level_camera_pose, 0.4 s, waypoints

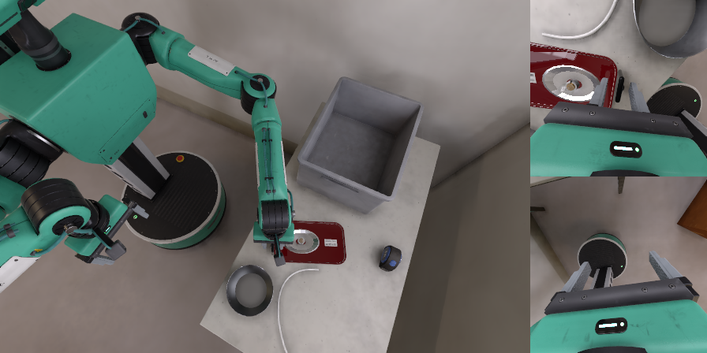R -332 577 127, 0 100 0, -46 0 -89, 110. L 13 795 147, -1 99 -16, -100 0 4, 40. Camera 840, -1 90 44, 100 1 0
R417644282500600500454500411110 L503699287499599484400500504040

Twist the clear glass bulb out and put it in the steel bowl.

L513685289500600495400500505039
